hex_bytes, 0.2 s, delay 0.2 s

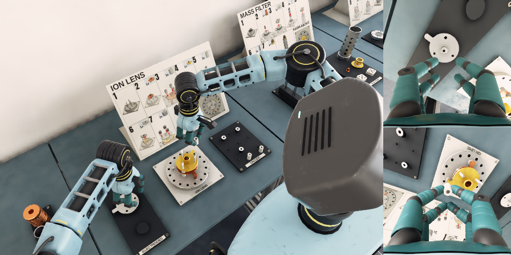R -29 750 574, 1 100 0, -55 1 -84, 8, tips 18 -11 130, 19 13 131, -19 6 128, -19 -6 128. L -217 813 402, 1 100 0, 31 0 95, 30, tips 19 23 131, 19 -23 131, -19 -23 131, -19 22 131. Base. Camera 892, -3 77 63, 100 4 0

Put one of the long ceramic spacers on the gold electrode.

7CD83B8627F67F7816FFF8008008008008008008008008008008008008007F7806800800800BAC800800800800800800800800800800800800800800800
